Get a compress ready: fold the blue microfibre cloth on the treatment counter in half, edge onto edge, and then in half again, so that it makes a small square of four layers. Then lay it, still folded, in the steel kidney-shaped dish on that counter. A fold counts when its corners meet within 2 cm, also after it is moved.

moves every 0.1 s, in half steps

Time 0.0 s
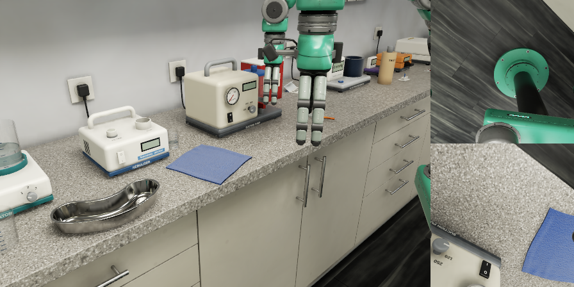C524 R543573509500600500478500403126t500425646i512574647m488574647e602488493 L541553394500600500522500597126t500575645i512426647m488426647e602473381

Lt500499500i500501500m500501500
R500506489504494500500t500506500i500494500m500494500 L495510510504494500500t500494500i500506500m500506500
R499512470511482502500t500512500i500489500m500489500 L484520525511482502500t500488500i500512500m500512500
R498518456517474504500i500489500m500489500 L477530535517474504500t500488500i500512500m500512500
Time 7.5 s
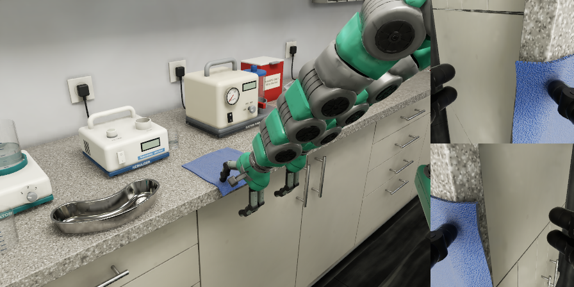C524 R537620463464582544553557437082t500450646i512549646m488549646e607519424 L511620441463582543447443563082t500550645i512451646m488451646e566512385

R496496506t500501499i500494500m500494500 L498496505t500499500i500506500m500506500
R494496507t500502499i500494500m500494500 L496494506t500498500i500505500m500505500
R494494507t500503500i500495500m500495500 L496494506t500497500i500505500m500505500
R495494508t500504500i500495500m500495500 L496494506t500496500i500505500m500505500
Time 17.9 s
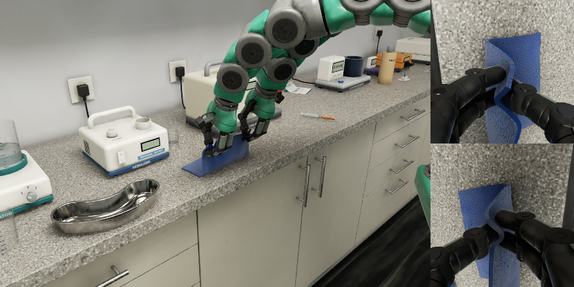C524 R522596482475592529560538430000t500490646i512502647m488503647e594500461 L496596460475593528440463570000t500507646i512495647m488494647e567505420

L492494507
hold
R500498500
hold
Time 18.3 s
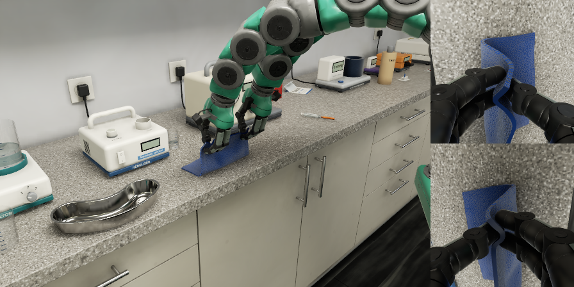C524 R521595483476593529560538429000t500490646i512502647m488503647e594500462 L495595461476593528439463570000t500507646i512495647m488494647e566505420

hold
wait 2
R486508514494494496500 L495510508493494494500
R473516530491488493500 L490522519489486489500
R468524540489486489500 L489532521487484488500
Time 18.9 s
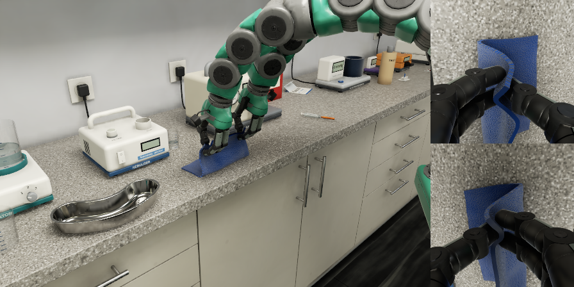C524 R518596485477594525564534431000t500490646i512502647m488503647e590501467 L494598462478595524435468569000t500507646i512495647m488494647e564508423

R472530539489486489500 L490528519489488489500
R477534530489490489500 L491530514490494491500
R480532521490496491500 L493532509492498490500
R488534513490500491500 L490528508493500492500
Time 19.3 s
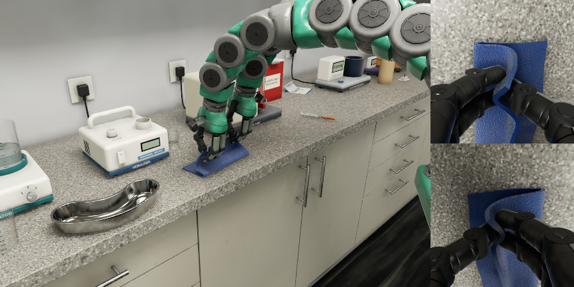C524 R513603492483597516571523433000t500490646i512502647m488503647e582507479 L493604465484598515429478567000t500507646i512495647m488494647e557516427

R493536509492500490500 L491526505493500492500
R495520504 L496520501
R496506501497500499500
L500498500
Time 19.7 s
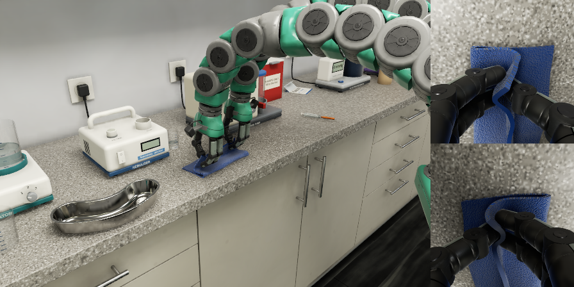C524 R512608493487599512572517432000t500490645i512502647m488503647e578511482 L492608466487599512428483568000t500506646i512495647m488494647e553520428

hold
hold
hold
R507484491 L510486492
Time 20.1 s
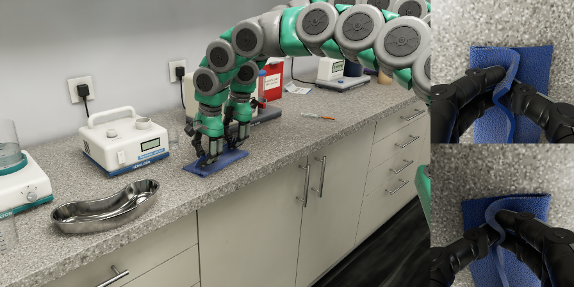C524 R512608493487599512572517432000t500490645i512502647m488503647e578511482 L492608466487598512428483568000t500506646i512495647m488494647e553520428

R514468482 L516472481
R520460475 L522468474
R522468474502498499500 L525480471
R522480474 L530490467
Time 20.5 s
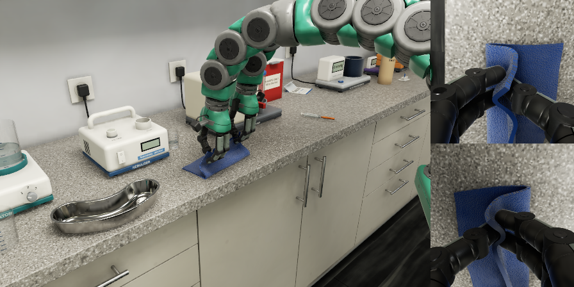C524 R517600487487598512572518433000t500490645i512502647m488503647e583505479 L497602460487598512428482568000t500506646i512495647m488494647e559513426

R517494478 L525498471
R500512496 L507512491
R484526513 L488522513499500498500
R476528522 L477522524
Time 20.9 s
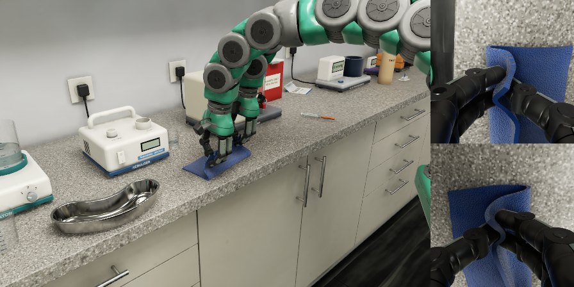C524 R516603487488598512572517433000t500490645i512502647m488503647e582506478 L497605460487598512428482568000t500506646i512495647m488494647e560513426

R476524522 L476518522
R478522521 L476512522
R482518520 L477510519
R488510513 L485508512
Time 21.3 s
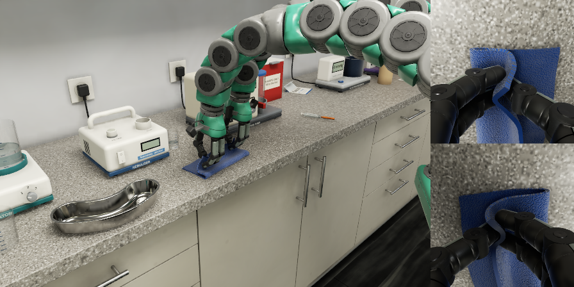C524 R512607492488598512572517433000t500490645i512502647m488503647e578511481 L492608464488599512428483568000t500506646i512495647m488494647e554518427

R495504504
hold
hold
hold
R494500507 L494500507
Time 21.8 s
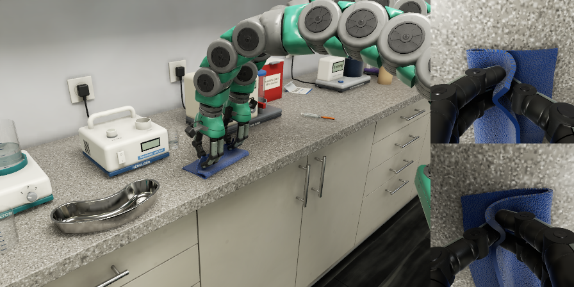C524 R511608492487598512572518433000t500490645i512502647m488503647e577511481 L492608464488598512428483568000t500506646i512495647m488494647e554518427

R488500513 L489500511
R489502511 L490500508
L497500503
R500500500
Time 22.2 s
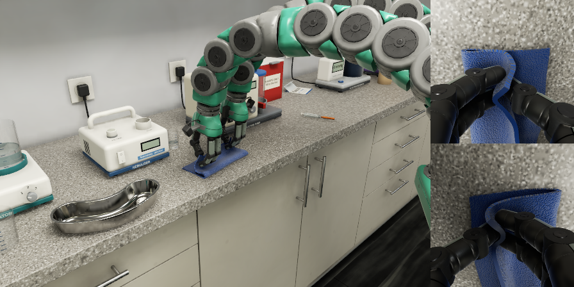C524 R510608494487598512572518433000t500490645i512502647m488503647e576512482 L490607466487598512428483568000t500506646i512495647m488494647e552520427

hold
hold
R498500501t500523487i500482490m500481489 L499500503t500476486m500519490
R496500501t500512493i500494495m500493495 L497500503t500488492i500507495m500507495
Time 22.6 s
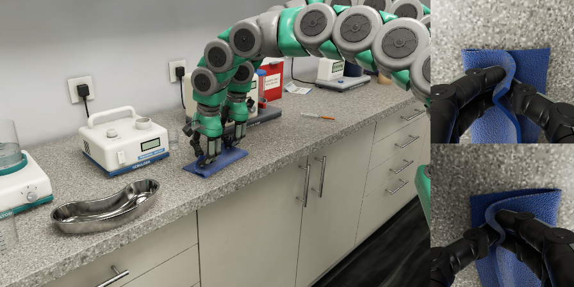C524 R509608494487598512572518433000t500490645i512502647m488503647e576512482 L490608466487598512428482568000t500507646i512495647m488494647e552520428

R495500504t500488500i500517500m500517500 L495500504t500514499i500484499m500485499
R494498507t500474500i500532500m500531500 L493498505t500530500i500471500m500475500
R489494511t500471501i500532501m500531500 L491496510t500531501i500470501m500467500
R486490514t500477500i500524500m500523499 L485492512t500525500i500475500m500476500
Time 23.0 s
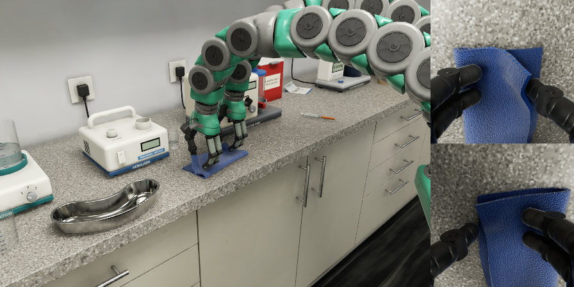C524 R508607495487598512572517433046t500467646i512529647m488530647e575513483 L489607468488599512428483568047t500533646i512470647m488469647e550521428

R484484515t500489500i500514499m500513499 L482484515t500511499i500487499
R484476515 L482476515m500496500
R486466514t500499500i500504500 L485466512t500501500i500498500
R489456511500504500500 L490456508
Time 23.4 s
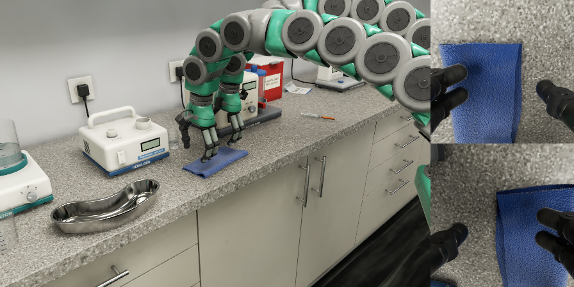C524 R505601498487598512572517433062t500460646i512539646m488538646e573513484 L486601470487598512428483568062t500540645i512461646m488461647e546522427

R497454508498516501500 L495460493504500505500
R503460507496528501500 L504468477511500511500
R507464506496532500500 L508466465515500516500
R507464502496534500500 L511460457515500518500
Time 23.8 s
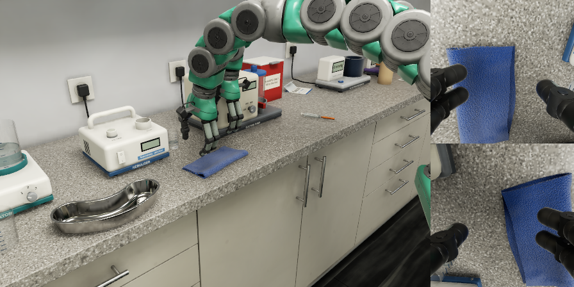C524 R505593500490599512558515420062t500460645i512539647m488539646e574510484 L486593465479596520430472566062t500540645i512461647m488461647e553514424

R502470495496536500500 L512460454518500519500
R501480491496536500500 L515464449518498519500
R501488485496536500500 L520470441513498516500
R500490483496536500500 L527474432509500512500
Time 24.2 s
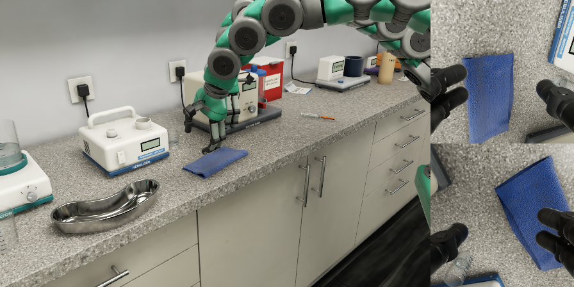C524 R506588497492599510535512407062t500460645i512539647m488539646e573509483 L489586454467590530434455561062t500540645i512461647m488461647e566502416

R498492479497536499500 L530482428507500508500
R498496477497536499500 L530488428507500508500
R499498475496536500500 L531492426505500509500
R499498475496534500500 L531492426505500509500
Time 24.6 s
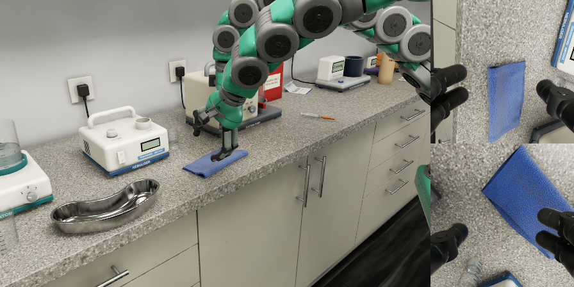C524 R506587493496599509509510401062t500460645i512539647m488539646e571510480 L496583439462585536438448558062t500540645i512461647m488461647e575494402

R499496475496534500500 L532494428507500506500
R497496475496536500500 L534496427507500506500
R498496477496536500500 L534496427507500508500
R499496475496536501500 L534502427507500508500
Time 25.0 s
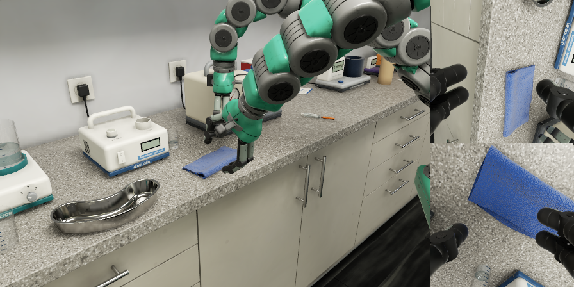C524 R505587487498600507484507402062t500460645i512539647m488539646e569511478 L503583424457580541441441555062t500540645i512461647m488461647e582491383

R499496475496536501500 L534500427505498509500
R499496475494536500500 L536506428505498507500
R498496477494536500500 L535504429507500508500
R499496475496536500500 L536506428507500506500
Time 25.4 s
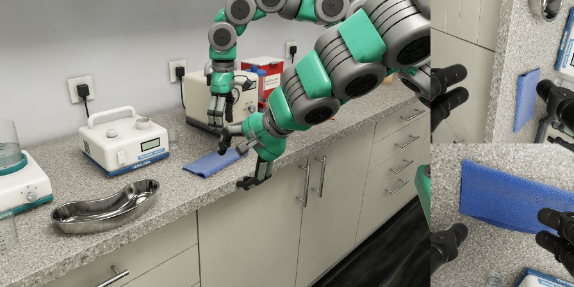C524 R505586482499600504459503409062t500460645i512539647m488539646e568511476 L510583409452575545445434551062t500540645i512461647m488461647e590492364

R499496475496536500500 L532506432507500506500
R499496475496536500500 L530508439505500507500
R498496477496536500500 L524504452504500505500
R498496477496534500500 L519500465503500503500
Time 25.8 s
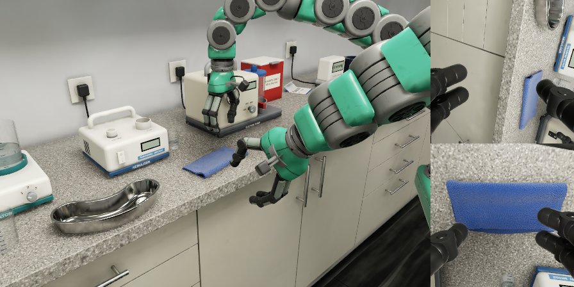C524 R505585478500600501439501421062t500460645i512539647m488539646e568512474 L515584398449571547448430549062t500540645i512461647m488461647e598496347

R499498485497522499500 L510502481
R500500494
hold
hold
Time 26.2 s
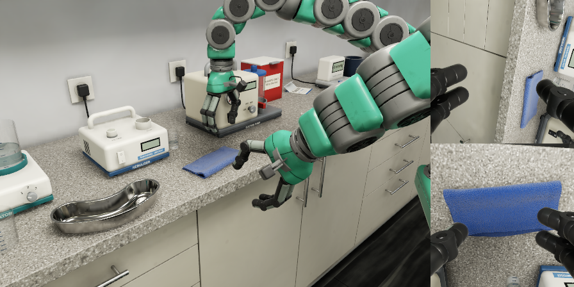C524 R504584476500600500431500427062t500460645i512539647m488539646e567513473 L517585396448571548448429548062t500540645i512461647m488461647e599497344

R491528504
R481556507498498501500
R472580511498496501500
R468586512501494502500
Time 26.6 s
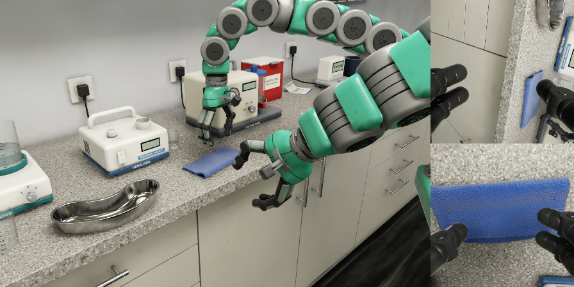C524 R500597477500600499433500426062t500460645i512539647m488539646e563518474 L517585396448571548448430548062t500540645i512461647m488461647e599497345

R474582510
R482568505501498502500
R493556503
R498546501
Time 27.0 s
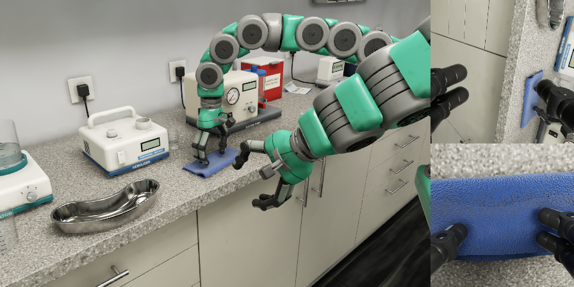C524 R497610478500600500434500425062t500460645i512539647m488539646e559527475 L517585396448571548448430548062t500540645i512461647m488461647e599497345

R500526500
R502510499
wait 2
Rt500503500i500497500m500497500
R502506499t500505500i500495500m500495500
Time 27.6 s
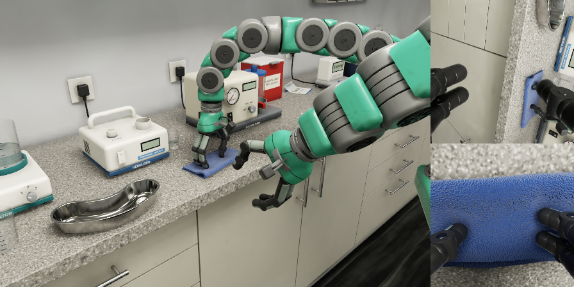C524 R497612478499600500434499425061t500460645i512539647m488538646e559528475 L517585396448571548448430548062t500540645i512461647m488461647e599497345

hold
Rt500505500i500495500m500495500
Rt500505500i500495500m500495500
Rt500505500i500495500
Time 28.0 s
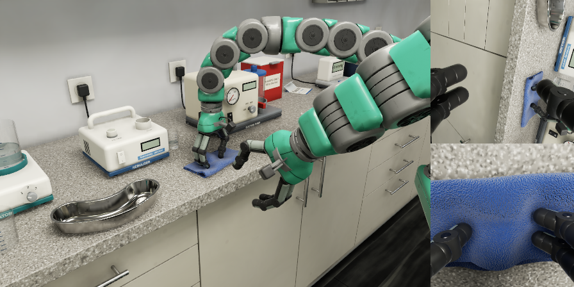C524 R497612478499600500434499425053t500465645i512535646m488534646e559528475 L517585396448571548448430548062t500540645i512461647m488461647e599497345

R501508502t500505500i500495500m500495500
Rt500505500i500495500
Rt500505500i500495500m500496500
R502506499t500505500m500496500
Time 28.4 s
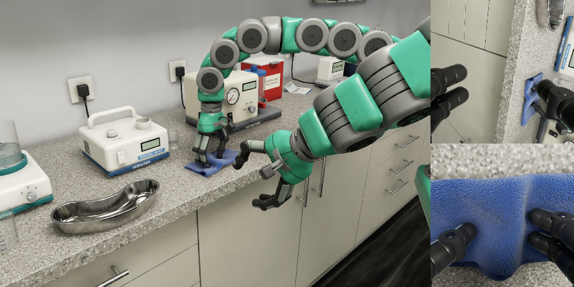C524 R497613478499600500434499425044t500469645i512531646m488530646e559528475 L517585396448571548448430548062t500540645i512461647m488461647e599497345

Rt500505500i500495500m500496500
R502508499t500505500m500496500
Rt500505500i500496500m500496500
Rt500505500i500496500m500496500
